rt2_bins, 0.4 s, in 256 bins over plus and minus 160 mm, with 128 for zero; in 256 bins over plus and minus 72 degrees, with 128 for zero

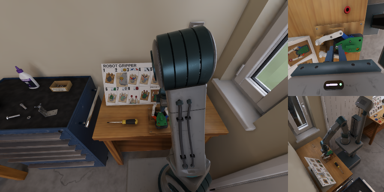R 433 12 103, 0 1 -100, -100 2 0, 14. Base. Camera 3 147 683, 68 -3 -73, -5 -100 0

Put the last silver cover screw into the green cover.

0 142 58 139 128 128 187 209 128 128 128
